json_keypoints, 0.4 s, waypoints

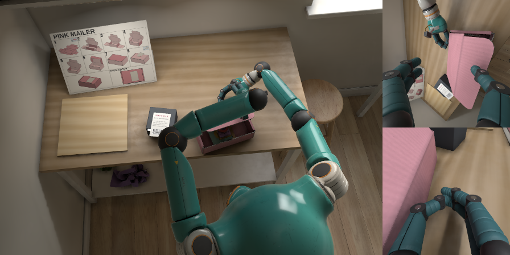R 622 -164 831, 1 82 -57, 100 -2 0, 0, tips 0 2 141, 12 -2 143, -12 -1 143. L 485 -147 1062, 50 -6 -87, -86 11 -50, 96, tips 0 58 146, 12 -56 147, -12 -56 147. Base. Camera -83 288 2286, 40 -17 -90, -44 -90 -3
{"right": {"points": [620.4, -262.1, 899.5, 611.9, -163.8, 830.6, 631.9, -164.1, 830.5], "thumb": [0.0, 2.5, 141.0], "index": [11.5, -1.7, 143.5], "middle": [-11.5, -0.6, 143.4]}, "left": {"points": [425.9, -140.3, 1166.5, 435.3, -141.3, 1033.4, 535.3, -153.7, 1091.5], "thumb": [0.0, 57.6, 145.8], "index": [11.5, -55.7, 146.7], "middle": [-11.5, -55.9, 146.9]}, "base": [0.0, 0.0, 0.000]}

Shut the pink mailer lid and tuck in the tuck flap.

{"right": {"points": [620.3, -262.2, 899.4, 611.8, -163.8, 830.5, 631.8, -164.2, 830.4], "thumb": [0.0, 23.3, 125.5], "index": [11.5, -19.7, 132.7], "middle": [-11.5, -18.3, 132.6]}, "left": {"points": [411.5, -139.2, 1148.1, 420.6, -140.2, 1014.9, 521.2, -153.5, 1073.4], "thumb": [0.0, 58.4, 145.5], "index": [11.5, -55.9, 146.7], "middle": [-11.5, -55.6, 146.8]}, "base": [0.1, 0.0, 0.000]}
